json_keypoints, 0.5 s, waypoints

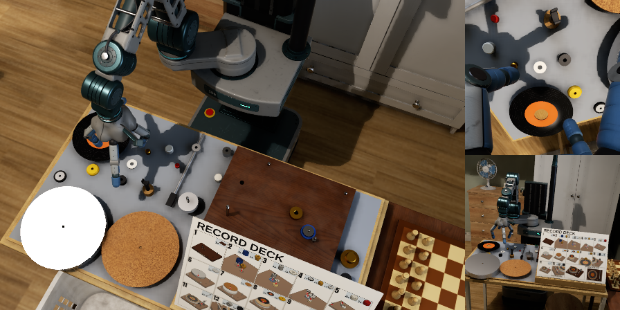R 469 -150 906, -1 -6 -100, 44 -89 5, 93, tips 0 -54 158, 124 0 138, 0 58 158, -124 0 138. Base. Camera 907 370 2053, -41 -18 -89, -42 91 1
{"arm": {"points": [469.6, -143.3, 1026.1, 443.8, -99.7, 903.7, 493.9, -200.5, 909.0], "thumb": [0.0, -54.1, 157.7], "index": [124.0, 0.0, 138.2], "middle": [0.0, 57.6, 157.7], "ring": [-123.8, 0.0, 138.4]}, "base": [0.0, 0.0, 0.000]}

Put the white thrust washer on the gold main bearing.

{"arm": {"points": [466.4, -143.1, 942.7, 452.5, -111.8, 822.5, 481.0, -175.7, 822.9], "thumb": [0.0, -31.0, 127.9], "index": [123.9, 0.0, 138.5], "middle": [0.0, 34.5, 132.2], "ring": [-123.9, 0.0, 138.0]}}
